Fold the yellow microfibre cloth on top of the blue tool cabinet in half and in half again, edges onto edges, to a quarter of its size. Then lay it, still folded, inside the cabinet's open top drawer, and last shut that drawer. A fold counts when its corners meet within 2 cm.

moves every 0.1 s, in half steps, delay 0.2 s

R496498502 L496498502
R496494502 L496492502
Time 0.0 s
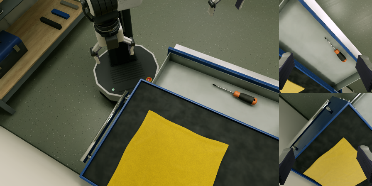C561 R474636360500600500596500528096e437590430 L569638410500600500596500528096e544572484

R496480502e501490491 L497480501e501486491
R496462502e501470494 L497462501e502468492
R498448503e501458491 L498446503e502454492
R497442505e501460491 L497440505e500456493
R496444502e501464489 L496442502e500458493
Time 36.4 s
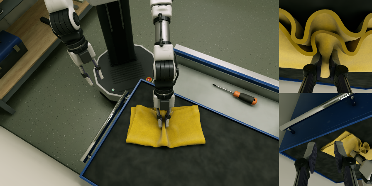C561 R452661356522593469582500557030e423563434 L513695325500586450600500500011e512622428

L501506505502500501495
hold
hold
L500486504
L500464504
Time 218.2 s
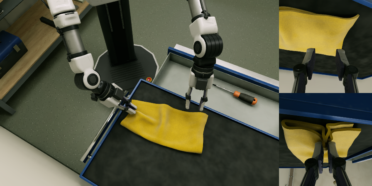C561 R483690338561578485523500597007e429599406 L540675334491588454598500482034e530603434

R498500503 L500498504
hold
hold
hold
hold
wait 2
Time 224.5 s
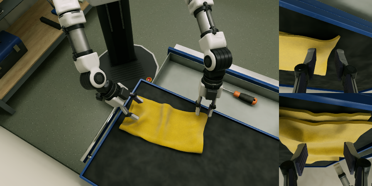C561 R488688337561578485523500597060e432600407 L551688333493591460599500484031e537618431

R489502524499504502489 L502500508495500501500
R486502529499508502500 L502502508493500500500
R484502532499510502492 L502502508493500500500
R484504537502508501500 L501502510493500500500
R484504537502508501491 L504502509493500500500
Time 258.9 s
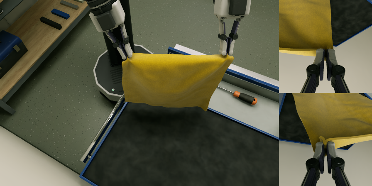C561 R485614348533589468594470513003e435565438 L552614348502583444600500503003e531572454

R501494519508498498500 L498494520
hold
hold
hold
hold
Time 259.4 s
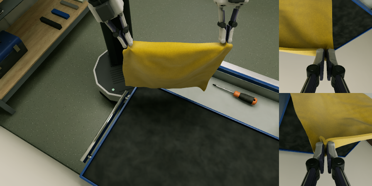C561 R485612355536590475593466512003e434563441 L553612354501585447600500503003e531567460

hold
hold
L497498501
hold
hold
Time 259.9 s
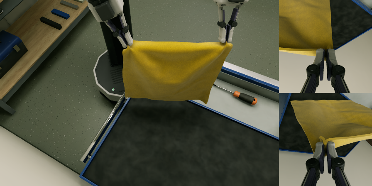C561 R485612355536590475593466512003e434563441 L552612355501585447600500503003e531567461

hold
L498496503
hold
hold
R497510501503498499500 L496508502
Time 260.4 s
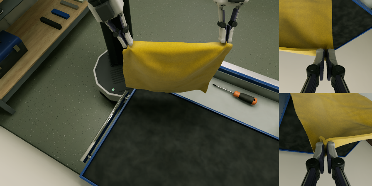C561 R485612355536590475593466512003e434563441 L552612354501585447600500503003e531567460

R497520501504498500500 L497520501
R496534491502500501500 L498534492498502499500
R497542482496502500500 L497542482
R496552470489502499500 L496552470494500499500
R495554460483502497500 L498554460491500499500
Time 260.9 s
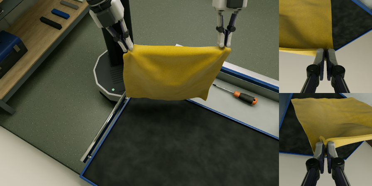C561 R485617353535591477593467512003e434564440 L552616353501584446600500502003e531567460

R495550453481504501500 L497552452489500499500
R497542450481504505500 L498542448491500499500
R498532448482504511500 L496534447493500500500
R499524446485506514500 L497526445495500501500
R499520446487506515500 L497522445494500499500
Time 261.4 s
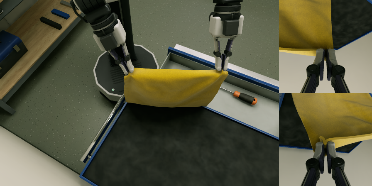C561 R485630342533587465594470514003e436568435 L552629342502581442600500503003e531576451

R498520448487506515500 L497520445494500499500
R499514458489504515500 L495516456
R498508471492504509500 L497510473
R497502489 L499502490
R497498501496502502500
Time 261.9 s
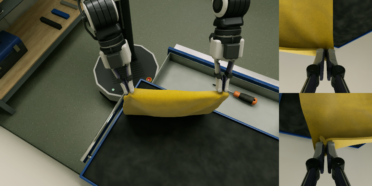C561 R485635329521587456598483513003e439578426 L552635328502580440600500502003e533592440

hold
hold
hold
hold
hold
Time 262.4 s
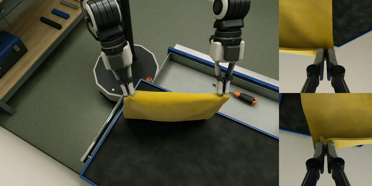C561 R485635328519586454598484512003e440579425 L552635327502579439600500503003e533596438

L498502508
hold
hold
hold
hold
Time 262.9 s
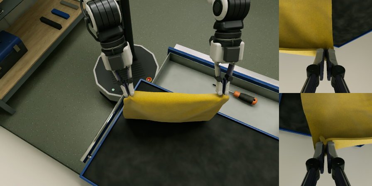C561 R485635328519587454598484512003e440579425 L552635327502579439600500503003e533595438

hold
hold
L497498505
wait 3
R498504487498502512500 L498504492491500499500
R497512473493504521500 L497512477482500499500
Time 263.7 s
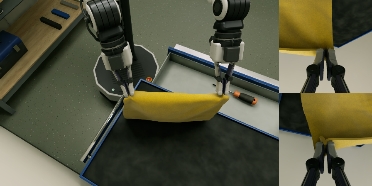C561 R485635328519587454598484512003e440579425 L552635327502579439600500503003e533595438

R498530460486506520500 L496530463477500500500
R498544455477506512500 L497544457475500499500
R497550457475504507500 L497550457475500499500
R495550460475502504500 L497550461475500499500
R495548460483500502500 L496550463473502503500
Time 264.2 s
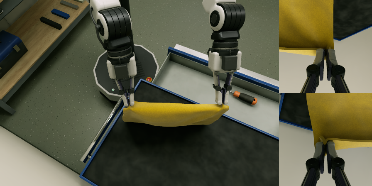C561 R485640321508584447600496509003e443588420 L551641320502571429600500503003e533599437

R496550459488500500500 L497552461468504507500
R495552456495500497500 L500552461466506511500
R495552456 L501552462468506512500
R495538465499498497500 L503542471474504508500
R496526479499498497500 L500528484480502507500
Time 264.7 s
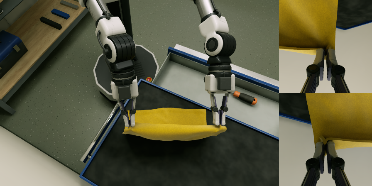C561 R485653310507577437600499509003e444599413 L551653309497552415600505500003e535611432

R495510493
L496500507
hold
R496498507
hold
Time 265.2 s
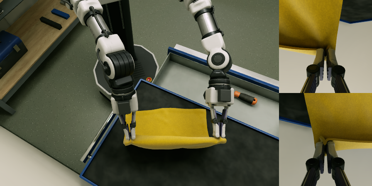C561 R485659303509577437599497509003e443609408 L552660303493540409600509497003e537624430

hold
hold
R495498509
hold
R495498509
